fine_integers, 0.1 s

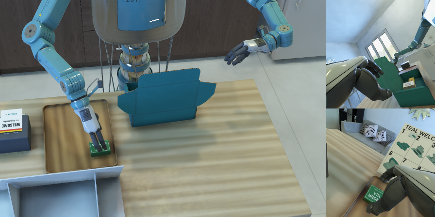R 612 -245 868, 0 31 -95, 100 0 0, 77, tips 15 1 124, 21 93 125, 4 93 125. L 456 275 1008, 4 -71 -71, -38 64 -67, 47, tips 15 -15 125, 21 -78 126, 4 -78 125. Base. Camera 1735 -355 2222, -66 19 -73, 23 97 5
61244,-24451,86832,-20543,-20505,-3273,7700,1512,93,12421,2095,9289,12525,401,9298,12550,45569,27503,100825,5684,-27445,11512,4739,1523,-1546,12456,2065,-7771,12578,360,-7797,12497,0,0,0

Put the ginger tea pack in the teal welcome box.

61265,-24591,85331,-20546,-20506,-3269,6776,1512,593,12421,2095,8789,12525,401,8798,12550,45560,27512,100843,5683,-27446,11515,4680,1515,-1544,12408,2065,-7810,12534,362,-7800,12492,-2,13,-1
